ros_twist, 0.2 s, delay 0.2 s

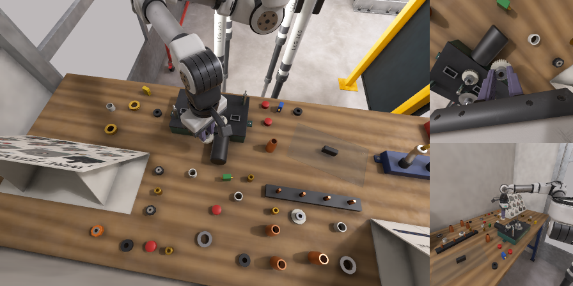R 641 -121 112, 1 0 -100, 82 -57 1, 21. Base. Camera 911 -53 609, -44 -7 -90, -16 99 0

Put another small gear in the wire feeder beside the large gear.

twist: {linear: {x: -0.137, y: -0.079, z: 0.001}, angular: {x: -0.01, y: -0.03, z: -0.30}}
gripper: {position: 0.011}
cmd_vel: {linear: {x: 0.000, y: 0.000}, angular: {z: 0.00}}
